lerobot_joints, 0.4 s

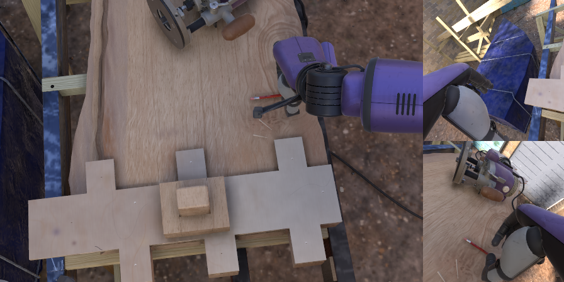R joints -43 102 34 109 55 -65 84, 705 -762 136, 0 2 -100, 71 -70 -1, 10, tips 29 56 195, 30 107 198, 11 76 130, -17 70 116, -37 68 104. L joints 71 1 -42 90 21 -111 46, 847 -2 329, 0 0 -100, -100 0 0, 168, tips 26 18 216, 37 -182 218, 7 -183 219, -22 -184 213, -49 -181 180. Torso joints 407. Camera 436 -169 1505, 23 -26 -94, -79 -62 -2
{"right_j1.pos": -42.8, "right_j2.pos": 101.8, "right_j3.pos": 33.6, "right_j4.pos": 108.6, "right_j5.pos": 55.3, "right_j6.pos": -65.2, "right_j7.pos": 84.4, "right_grip.pos": 6, "right_thumb_x.pos": 29.1, "right_thumb_y.pos": 55.8, "right_thumb_z.pos": 195.4, "right_index_x.pos": 30.0, "right_index_y.pos": 107.4, "right_index_z.pos": 198.4, "right_middle_x.pos": 10.7, "right_middle_y.pos": 76.1, "right_middle_z.pos": 129.7, "right_ring_x.pos": -17.2, "right_ring_y.pos": 70.2, "right_ring_z.pos": 115.9, "right_little_x.pos": -37.4, "right_little_y.pos": 68.4, "right_little_z.pos": 104.5, "left_j1.pos": 71.3, "left_j2.pos": 0.6, "left_j3.pos": -42.3, "left_j4.pos": 90.1, "left_j5.pos": 21.2, "left_j6.pos": -111.1, "left_j7.pos": 46.2, "left_grip.pos": 100, "left_thumb_x.pos": 26.3, "left_thumb_y.pos": 18.5, "left_thumb_z.pos": 216.2, "left_index_x.pos": 36.9, "left_index_y.pos": -182.4, "left_index_z.pos": 218.3, "left_middle_x.pos": 6.9, "left_middle_y.pos": -182.9, "left_middle_z.pos": 219.2, "left_ring_x.pos": -21.9, "left_ring_y.pos": -183.9, "left_ring_z.pos": 212.8, "left_little_x.pos": -49.1, "left_little_y.pos": -180.8, "left_little_z.pos": 180.0, "t1.pos": 406.8}

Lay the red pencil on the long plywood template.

{"right_j1.pos": -43.4, "right_j2.pos": 102.2, "right_j3.pos": 33.3, "right_j4.pos": 108.6, "right_j5.pos": 54.1, "right_j6.pos": -65.0, "right_j7.pos": 86.1, "right_grip.pos": 1, "right_thumb_x.pos": 29.8, "right_thumb_y.pos": 59.6, "right_thumb_z.pos": 195.2, "right_index_x.pos": 31.1, "right_index_y.pos": 102.7, "right_index_z.pos": 196.3, "right_middle_x.pos": 10.7, "right_middle_y.pos": 76.0, "right_middle_z.pos": 128.6, "right_ring_x.pos": -17.7, "right_ring_y.pos": 70.7, "right_ring_z.pos": 114.3, "right_little_x.pos": -36.7, "right_little_y.pos": 68.6, "right_little_z.pos": 103.0, "left_j1.pos": 71.4, "left_j2.pos": 0.5, "left_j3.pos": -42.2, "left_j4.pos": 89.9, "left_j5.pos": 21.3, "left_j6.pos": -111.1, "left_j7.pos": 46.1, "left_grip.pos": 100, "left_thumb_x.pos": 26.3, "left_thumb_y.pos": 18.5, "left_thumb_z.pos": 216.2, "left_index_x.pos": 36.9, "left_index_y.pos": -182.3, "left_index_z.pos": 218.3, "left_middle_x.pos": 6.9, "left_middle_y.pos": -182.9, "left_middle_z.pos": 219.3, "left_ring_x.pos": -21.9, "left_ring_y.pos": -183.9, "left_ring_z.pos": 212.8, "left_little_x.pos": -49.1, "left_little_y.pos": -180.8, "left_little_z.pos": 180.0, "t1.pos": 406.9}
